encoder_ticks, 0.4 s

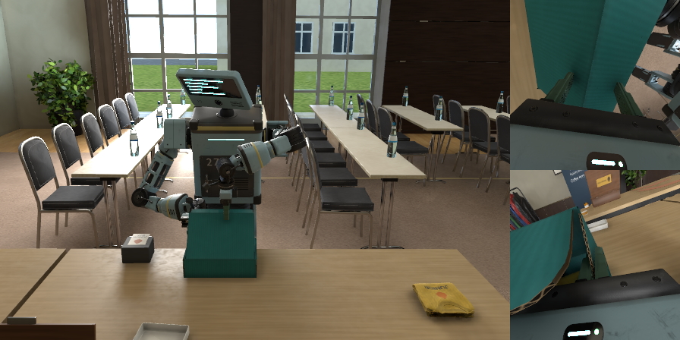R joints 27 33 -64 120 -54 -74 87, 439 -143 151, 99 -8 -13, -9 -99 -7, 3. L joints 117 11 -112 95 111 -72 -15, 404 13 226, -14 1 -99, -99 1 14, 75. Torso joints 497. Base. Camera 2158 99 941, -96 2 -29, 2 100 1
2353,2419,1316,3410,1434,1207,3033,3,3377,2177,770,3127,3315,1228,1877,75,497,0,0,2048

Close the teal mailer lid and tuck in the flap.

2344,2419,1315,3419,1428,1196,3026,28,3378,2177,770,3127,3315,1228,1877,75,497,0,0,2048
